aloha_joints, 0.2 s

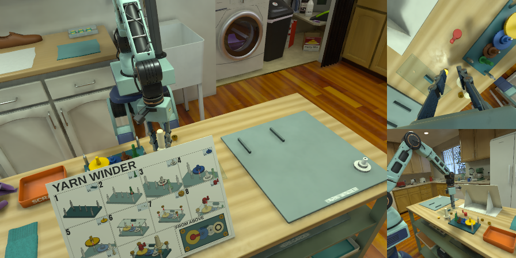R joints 7 32 5 103 -4 45 33, 521 -26 100, 1 0 -100, -55 -83 0, 34. Torso joints 380. Base. Camera 1272 -154 740, -75 25 -61, 36 93 -6
[0.124, 0.554, 0.090, 1.802, -0.064, 0.783, 0.581, 0.25, 0.380, 0.000, 0.000, 0.000]

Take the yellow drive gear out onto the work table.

[0.184, 0.530, 0.035, 1.812, -0.021, 0.803, 0.636, 0.25, 0.380, 0.000, 0.000, 0.000]
